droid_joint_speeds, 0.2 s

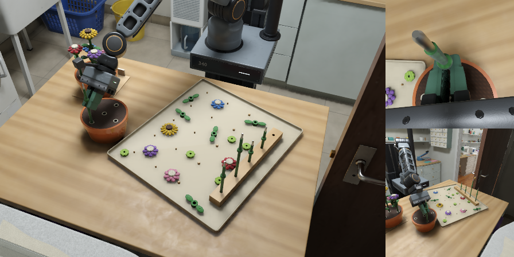R joints 23 40 83 53 14 118, 692 -228 140, 76 -12 -64, -15 -99 0, 6. Torso joints 509. Base. Camera 1383 331 898, -66 -23 -71, -34 94 2

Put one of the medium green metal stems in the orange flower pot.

[-0.01, 0.09, 0.01, 0.33, -0.06, -0.33, 1.00, 0.000, 0.000, 0.000, 0.00]
